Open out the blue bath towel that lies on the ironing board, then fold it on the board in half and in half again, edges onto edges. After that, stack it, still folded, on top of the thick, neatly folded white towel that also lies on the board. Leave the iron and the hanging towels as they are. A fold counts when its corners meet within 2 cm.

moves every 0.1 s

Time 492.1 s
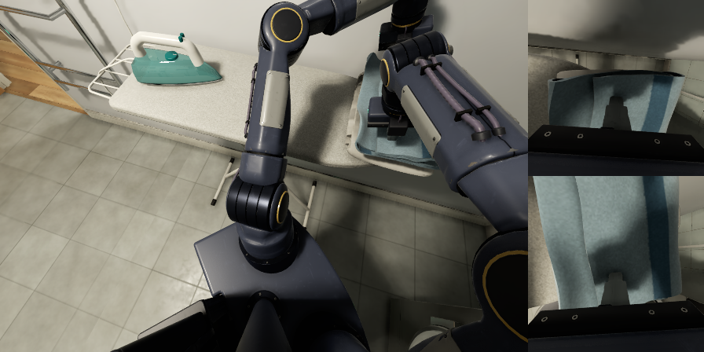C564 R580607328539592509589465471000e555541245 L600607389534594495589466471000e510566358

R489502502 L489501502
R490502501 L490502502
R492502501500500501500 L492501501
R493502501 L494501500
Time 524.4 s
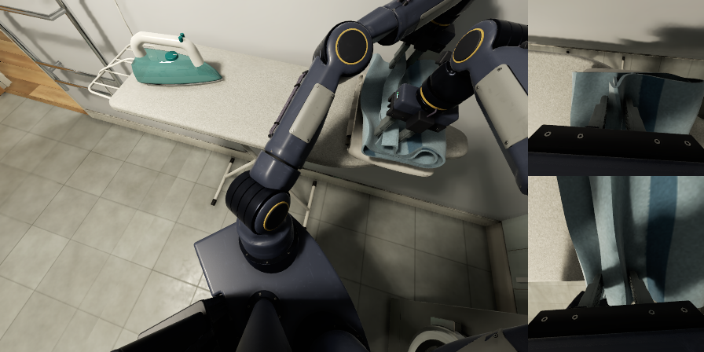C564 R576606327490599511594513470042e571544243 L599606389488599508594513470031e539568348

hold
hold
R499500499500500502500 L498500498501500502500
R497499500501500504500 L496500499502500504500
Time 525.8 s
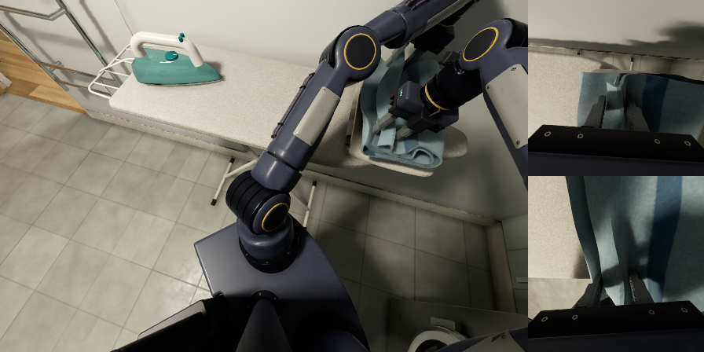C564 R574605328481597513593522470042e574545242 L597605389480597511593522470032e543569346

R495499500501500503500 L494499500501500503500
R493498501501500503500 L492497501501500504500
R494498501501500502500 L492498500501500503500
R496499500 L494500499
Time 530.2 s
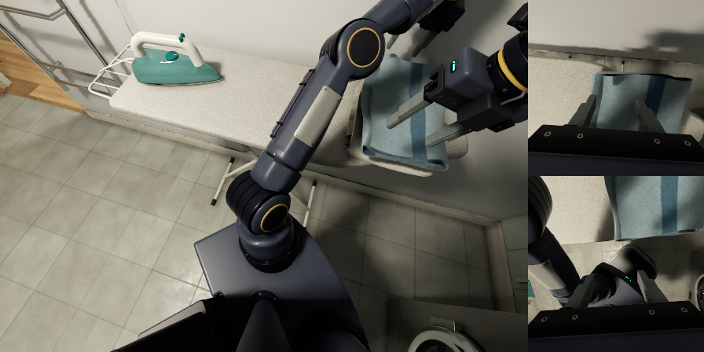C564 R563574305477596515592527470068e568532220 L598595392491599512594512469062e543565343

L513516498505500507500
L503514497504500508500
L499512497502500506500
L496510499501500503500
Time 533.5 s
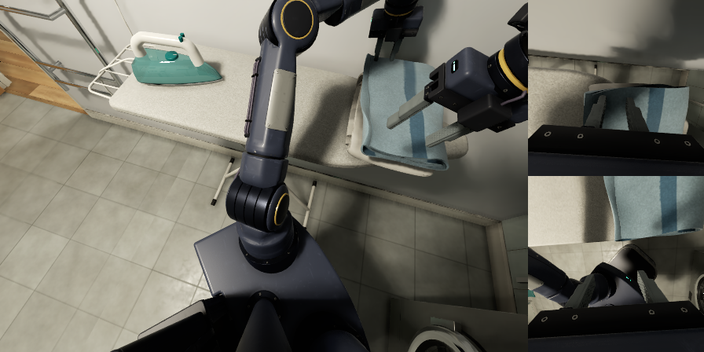C564 R563574305477596515592527470068e568532220 L591605398523597506593480470031e512559353

L490500502
L491501501
L494501500
hold
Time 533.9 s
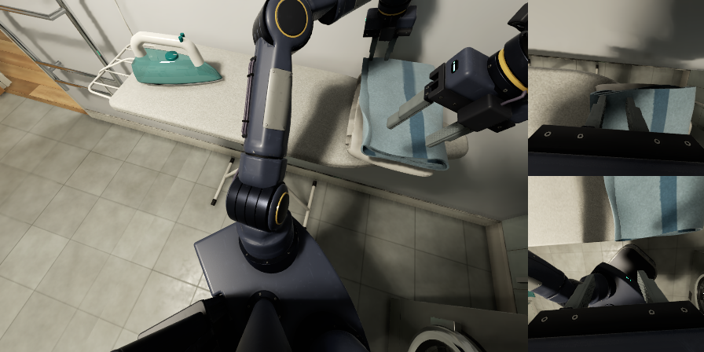C564 R564574305477596515592527470068e568532220 L588605399523597506593480470031e509558353

hold
hold
hold
L500500499
L500499499500500499500
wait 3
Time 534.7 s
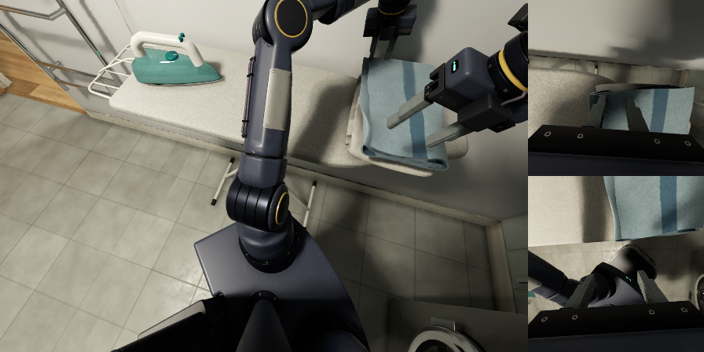C564 R564574305477596515592527470068e568532219 L588605399524597505593479470031e509558353

L500497499
L500492499
L499484497
L499477496
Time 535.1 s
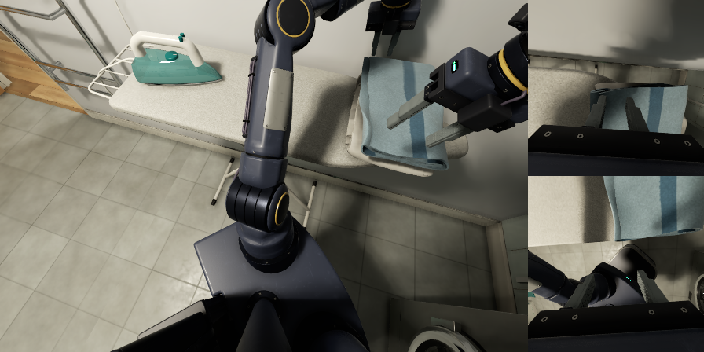C564 R564574305477596515592527470068e568532219 L588600399524597505593479470031e510558352

L499471494
L500468492
L501470491
L501476491
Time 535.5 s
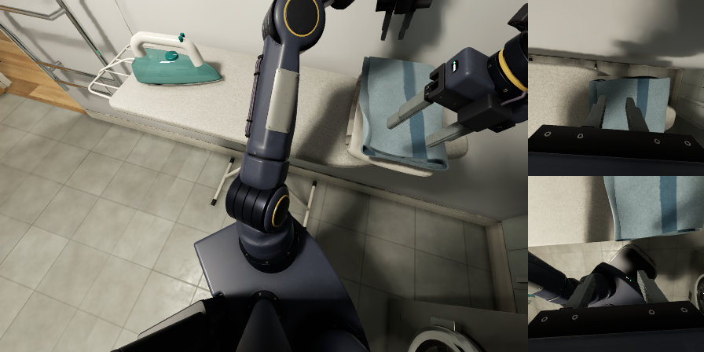C564 R564574305477596515592527470068e568532220 L589587396524597505593479470031e514555349

L500487494
L499496497
hold
hold
R505509502499500495463 L493496496500500500539
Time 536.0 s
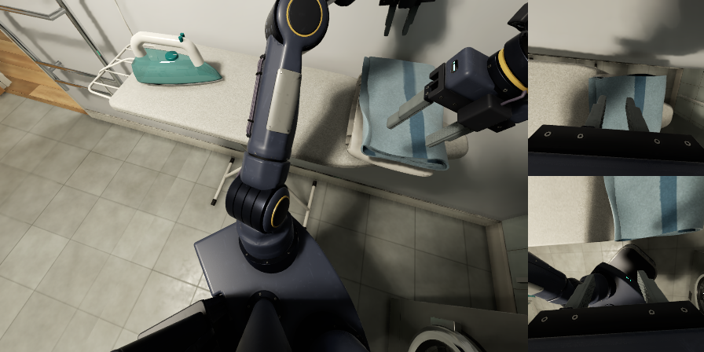C564 R563574305477596515592527470068e568532220 L589585395524597505593479470031e515554348

R511519506497500489500 L486491495
R512527514495500486500 L479487494
R513532521495500485500 L475485492e480491495
R512535523496500484500 L473484493
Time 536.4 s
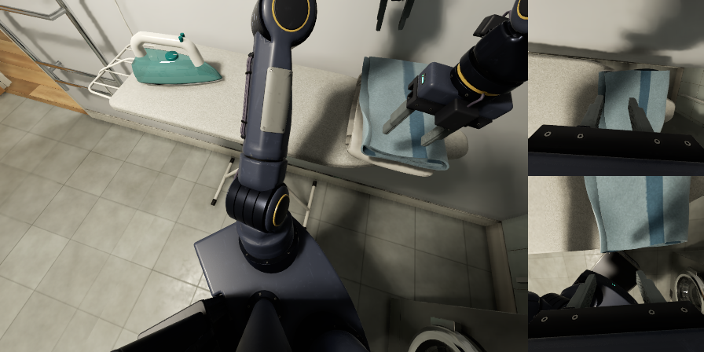C564 R568582310492599509595510469064e566535229 L582581394524597505593479470039e507551346

R510536521496500484500 L474484493
R508533518496500485500 L478485492
R506530514496500487500 L483489494
R503523508498500490500 L490494496
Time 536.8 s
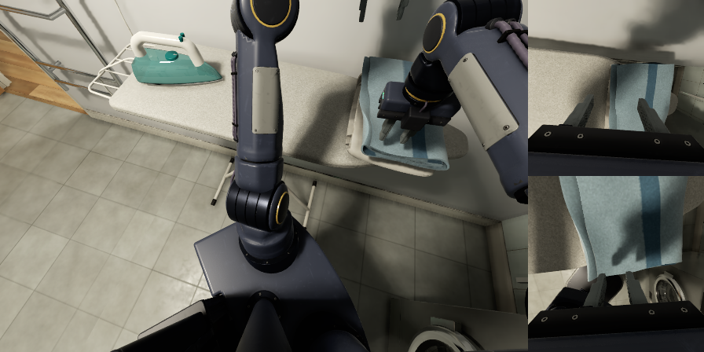C564 R572597319514599502594487470031e561539240 L572574391524597506593479470070e501546343

R501517504499500493500
R500512501
R499509499
R498506499
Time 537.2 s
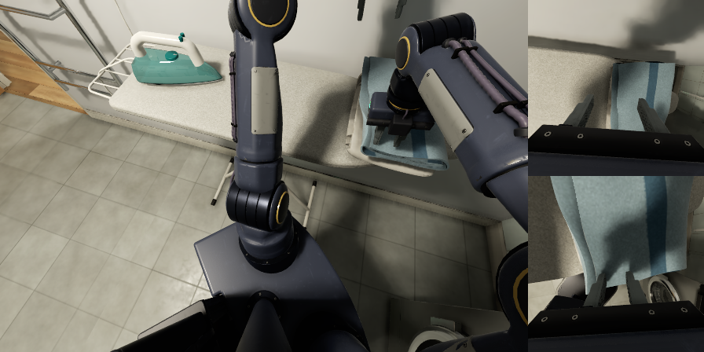C564 R573604321522597500593479470031e559541243 L571573391524597505593479470070e500546342

R497503499
R495502500
R494501500
R493501501
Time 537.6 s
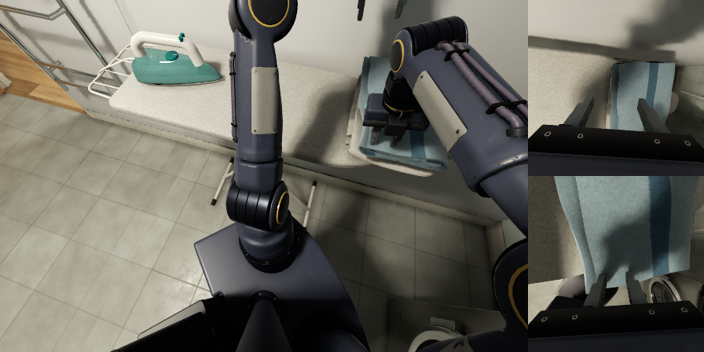C564 R571605322522597500593479470031e559541243 L571573391524597505593479470070e500546342

R494500500
hold
R499501499
R499501499
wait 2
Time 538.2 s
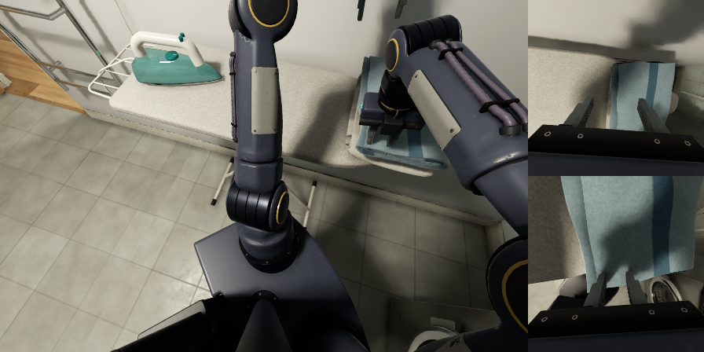C564 R570605322522598500593479470031e558541244 L571573391524597505593479470070e500546342

hold
R500496499
R500489498
R499479497
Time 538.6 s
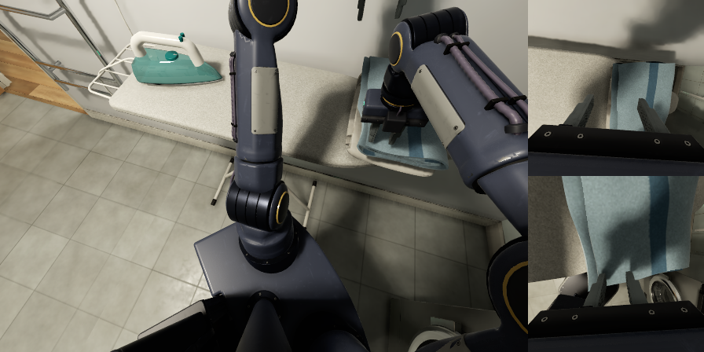C564 R570601322522598500593479470031e558541243 L571573391524597505593479470070e500546342

R498470494
R498463487
R499459479
R498460469
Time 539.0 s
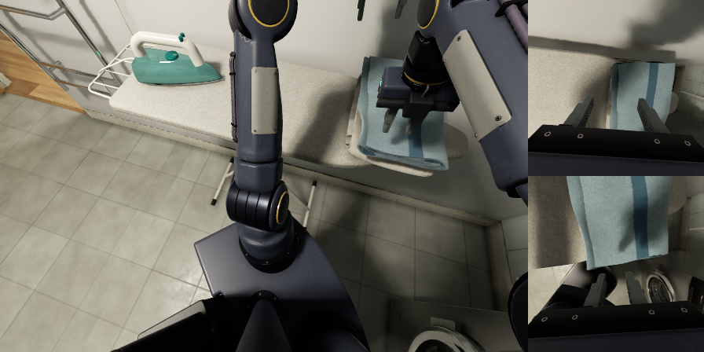C564 R569587317522598501593479470031e557538239 L571573391524597505593479470070e500546342

R497463463
R496473467
R497481474
R498491485
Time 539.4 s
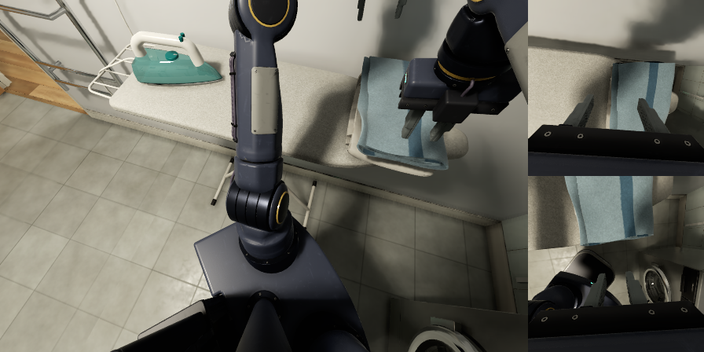C564 R568574304522597501593479470031e557532227 L571573391524597505593479470070e500546342

hold
hold
hold
R499501498500500500539
hold
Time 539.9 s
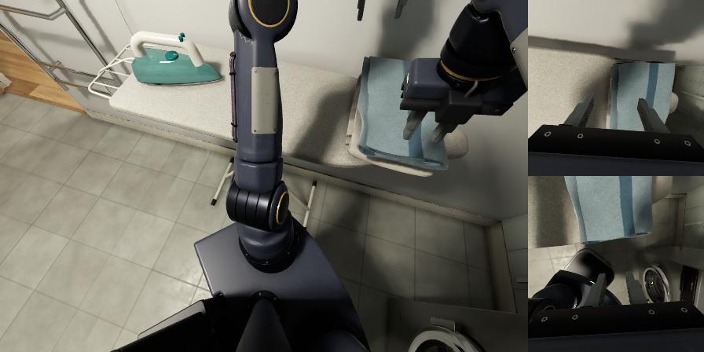C564 R568574303522598500593479470031e557531226 L571573391524597505593479470070e500546342

hold
R500500499
hold
hold
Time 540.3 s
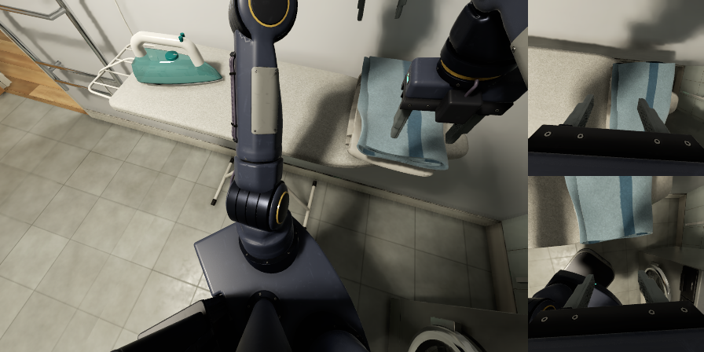C564 R568573303522598500593479470070e557532226 L571573391524597505593479470070e500546342

hold
hold
L498504500500500497500
L496508502499500493500
L493512505498500489500
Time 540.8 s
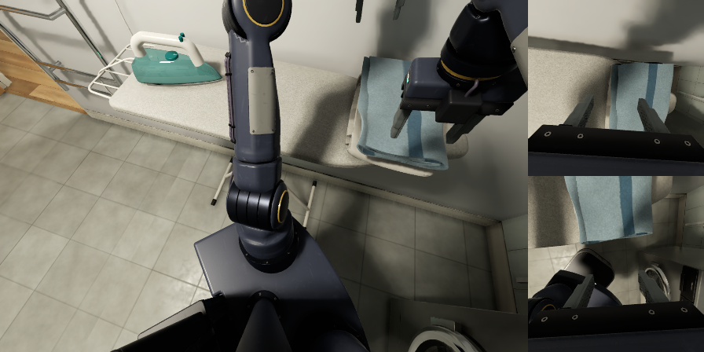C564 R568573303522598500593479470070e556532226 L570575392528596505592474470070e497546342

L492515507497499485500
L491516507497499484500
L491516507497499484500
L493516506496500484500
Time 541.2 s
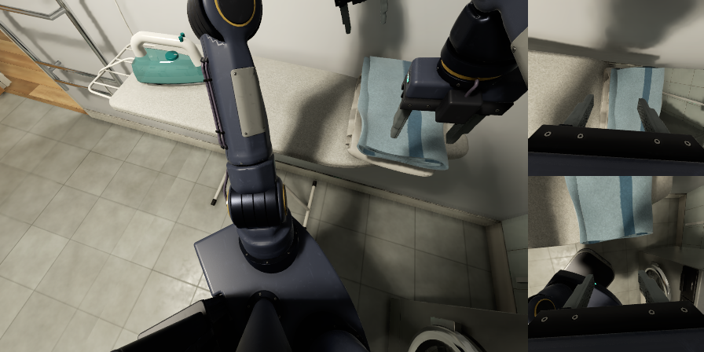C564 R568573303522598500593479470070e557532226 L567581396549587501584453473070e485544338

L493517506496500484500e477505500
L494517506496499484500
L495517506496499484500
L497517505496500484500
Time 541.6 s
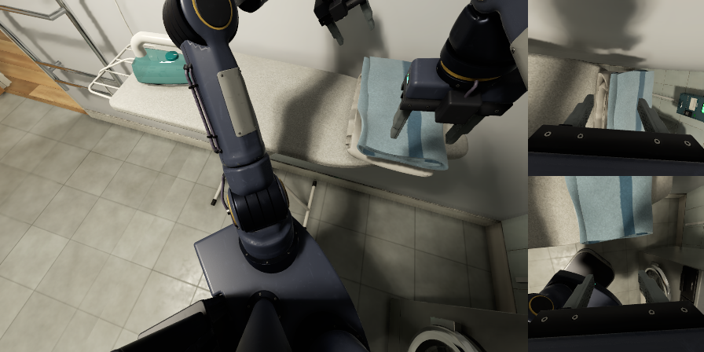C564 R568574303522598500593479470070e557532226 L564589399568573496571433477070e476547339

L497517504495500484500
L498517503495500484500
L499517503495500484500
L499516503496500486500
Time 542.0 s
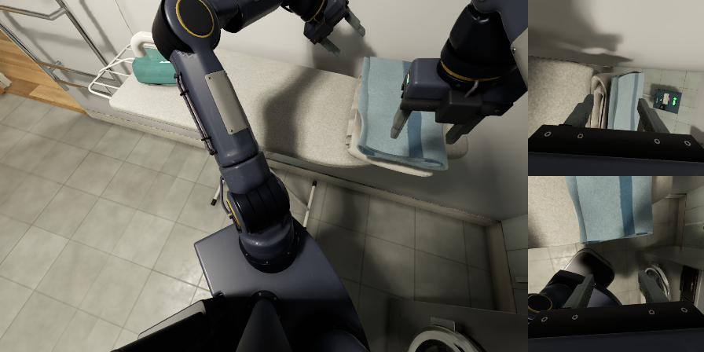C564 R568574303522598500593479470070e557532226 L564596401583555491553417483070e467556344

L499513503496500488500
L499511502497500490500
L499508501498500493500
L500504499499500496500
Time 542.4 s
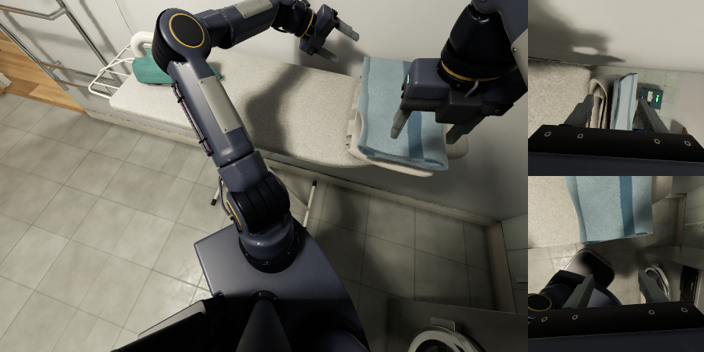C564 R568574303522598500593479470070e557531226 L564601402591541489540409487070e462564348

hold
hold
L499500499
L499501499
L499507499499500497500
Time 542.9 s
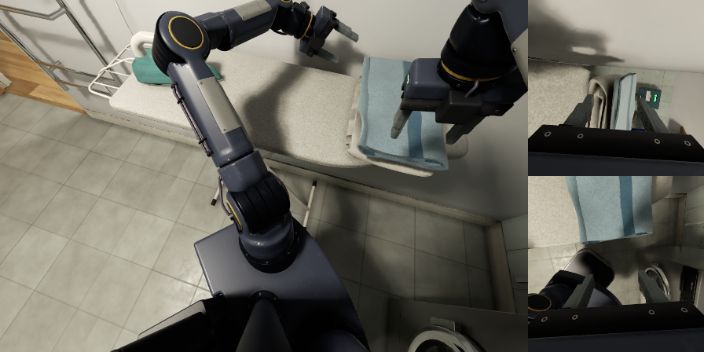C564 R568574303522598500593479470070e557532226 L564601402591540489538408488070e462565349

L500513499498500495500
L499514499498500494500
L500512498499500495500
L500507498
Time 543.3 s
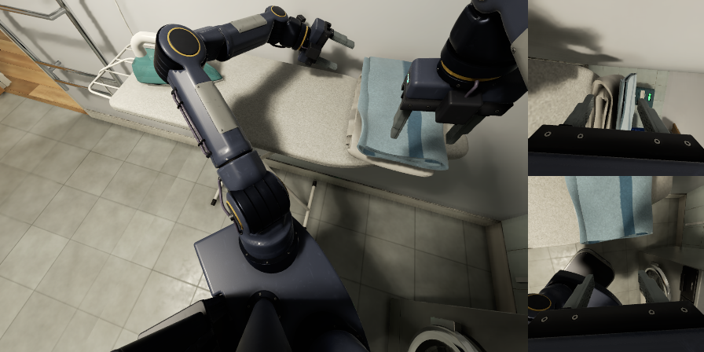C564 R568574303522598500593479470070e557531226 L564607402594532488531405490070e459572351

L500502498500500499500
hold
hold
L500501500500496500500
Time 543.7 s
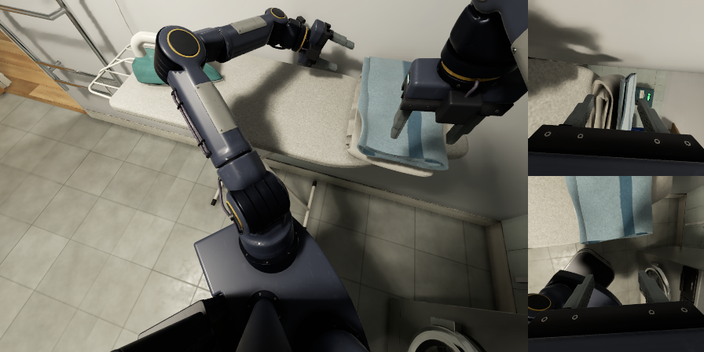C564 R568574303522598500593479470070e557531226 L564607402594532489531405490070e458572351

L502501501500493499500
L503501502500489498500e491498493
L504502503500485498500
L503503503500484498500
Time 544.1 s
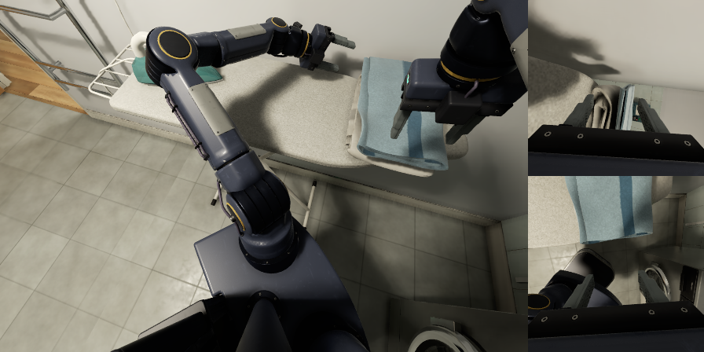C564 R568574303522598500593479470070e557531226 L565608404595529506530405496070e455571349

L504502502500484498500
L503502503500484498500
L503502503500483498500
L502502502500485498500
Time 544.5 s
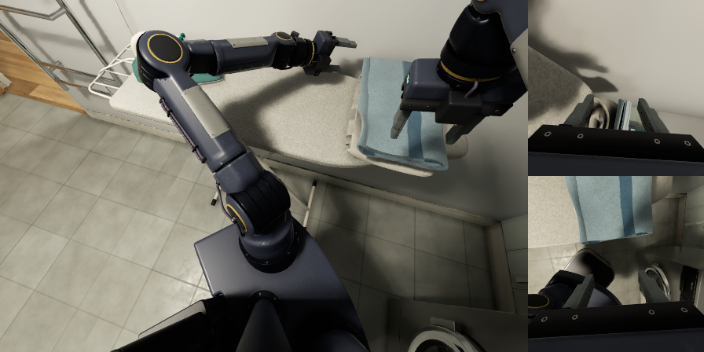C564 R568574303522598500593479470070e557532226 L567609406592527529527404503070e451571346

L502502502500487499500
L502502501500489499500
L501501500500492499500
hold
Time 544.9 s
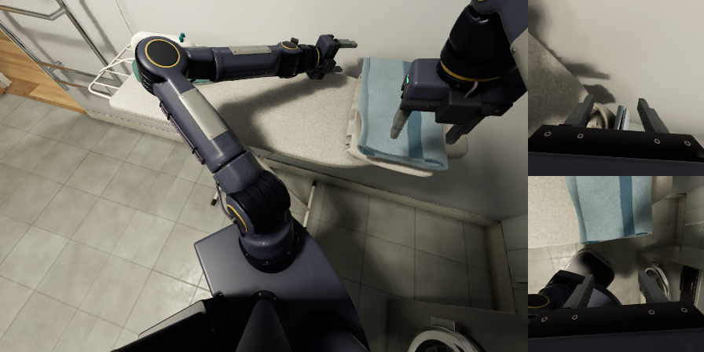C564 R568574303522598500593479470070e557532226 L568609407588526541525403507070e450574347

hold
L500501499
hold
L499499498
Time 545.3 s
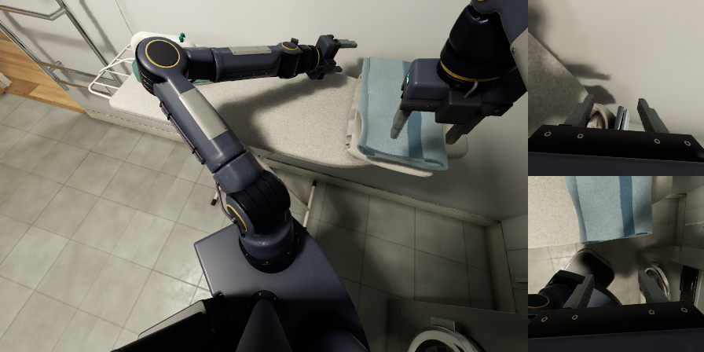C564 R568574303522598500593479470070e557532226 L568609407587526542525403507070e450575347

L494492495500500502500
L488485491500501504500
L481475486499501506500
L478471483498501507500
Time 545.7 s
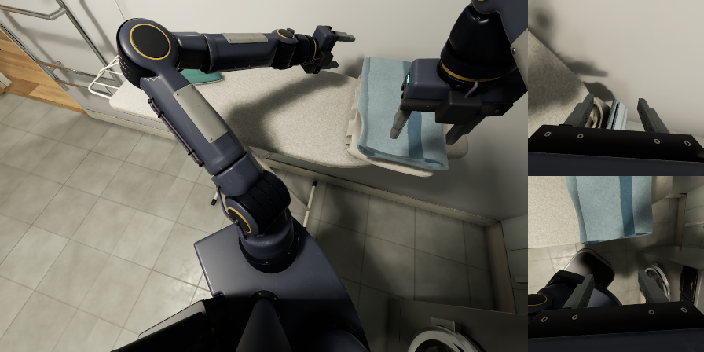C564 R568574303522598500593479470070e557532226 L561601403586532541531405508070e450562338

L483477485498502506500
L491488491
L494492495500501502500
L494493495500501502500
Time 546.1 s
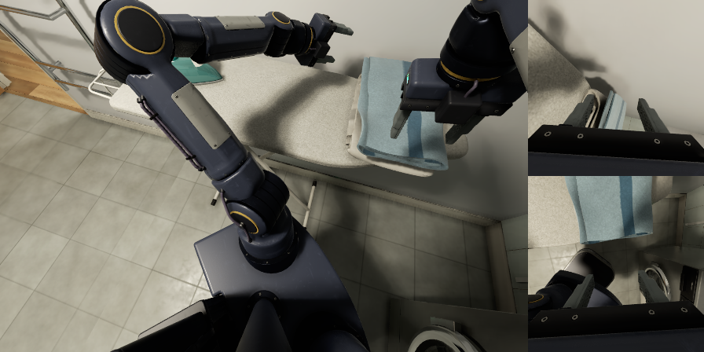C564 R568574303522598500593479470070e557532226 L557596399584537539537407509070e454550326

L495493492499501502500e495500492
L494493492499501502500e481515500
L493492494e477522504
L493492495500500502500e479522505
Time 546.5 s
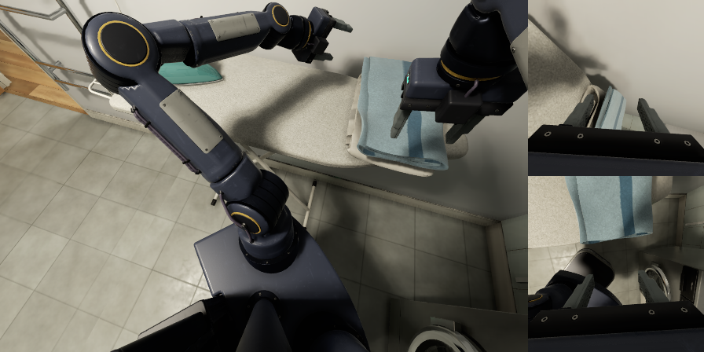C564 R568574303522598500593479470070e557531226 L555592397584540537539408509070e448553325

L492490493500501503500e479524504
L488485489499501505500e478527504
L484482486499501506500e479527503
L481481485499501507500e483523502
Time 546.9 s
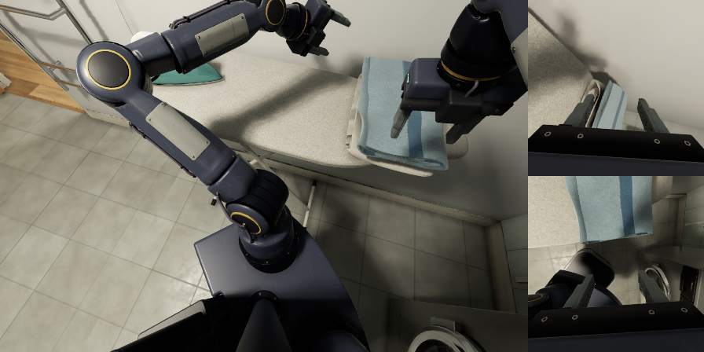C564 R568574303522598500593479470070e557532226 L549586392581546535546412510070e439564326

L480479482498502508500e488519502
L481479481498502508500e492515502
L484483483499502507500e495512503
L490489488499502505500e498508505
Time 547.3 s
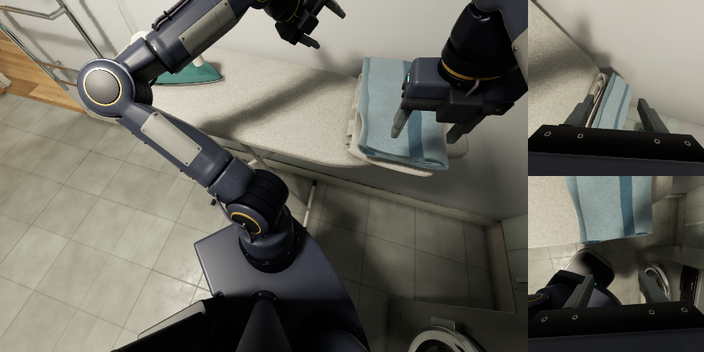C564 R568573303522598500593479470070e557532226 L542578386577555533555417510070e435571327

L495494493e500504504
hold
hold
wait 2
L501501498
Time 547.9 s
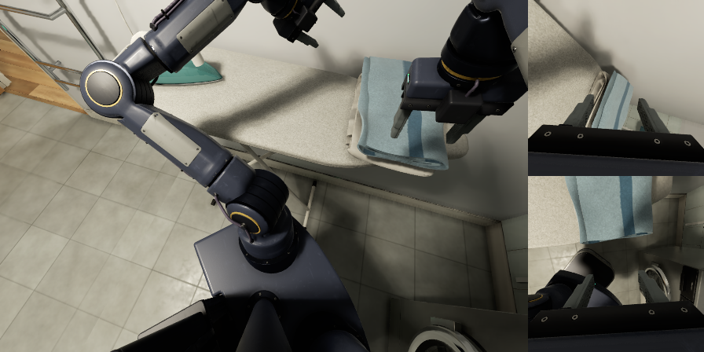C564 R568573303522598500593479470070e557532226 L541576385576556531556418510070e434572328

hold
L501501499
hold
hold
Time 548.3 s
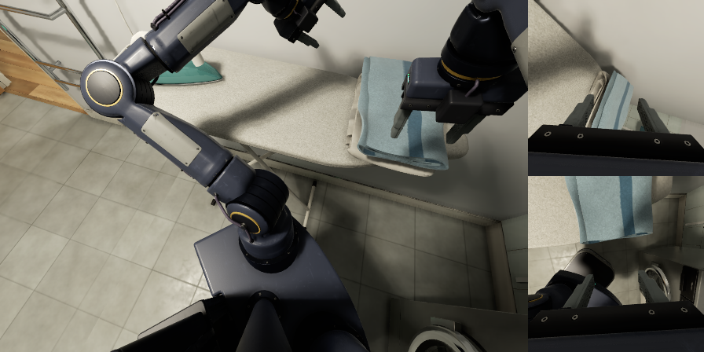C564 R568573303522598500593479470070e557532226 L541576385576556531556418510070e434572328

hold
hold
hold
hold
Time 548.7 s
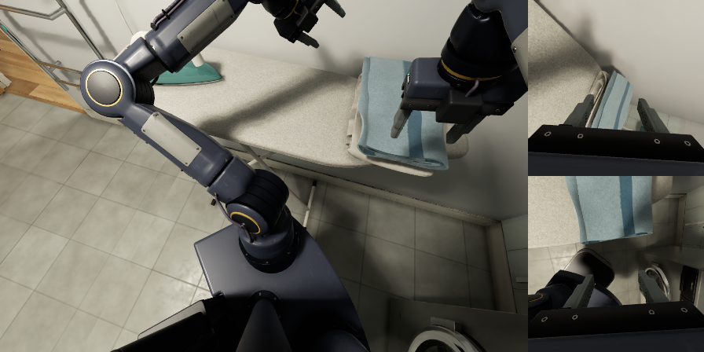C564 R568573303522598500593479470070e557532226 L541576385576556531556418510070e435572328

hold
hold
hold
hold
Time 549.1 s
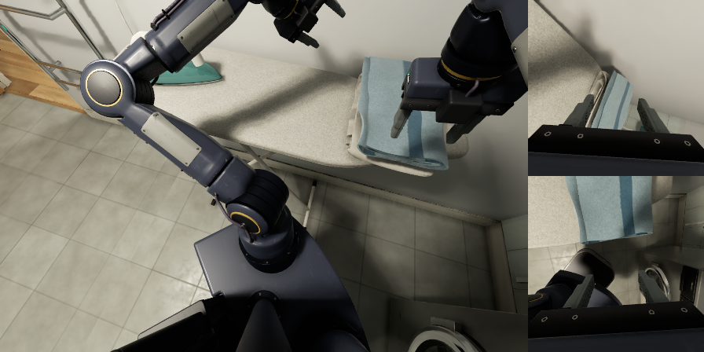C564 R568573303522598500593479470070e557532226 L541576385576556531556418510070e435572328

done
